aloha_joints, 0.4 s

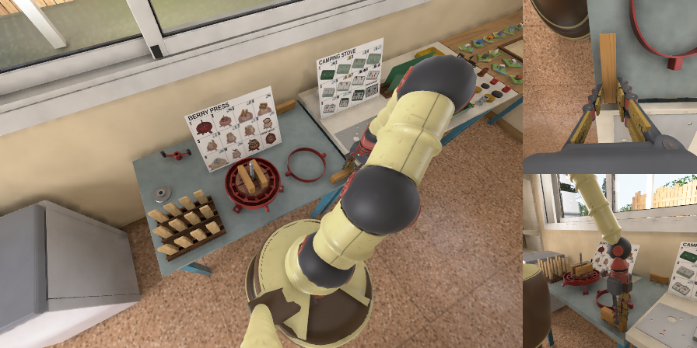R joints 54 21 40 92 0 27 31, 338 -423 814, 0 0 -100, 100 10 0, 25. Torso joints 234. Base. Camera 35 161 1707, 44 -18 -88, -38 -93 0
[0.941, 0.370, 0.703, 1.601, -0.006, 0.467, 0.539, 0.19, 0.234, 0.000, 0.000, 0.000]

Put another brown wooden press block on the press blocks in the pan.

[0.877, 0.203, 0.677, 1.721, -0.006, 0.539, 0.604, 0.00, 0.234, 0.000, 0.000, 0.000]
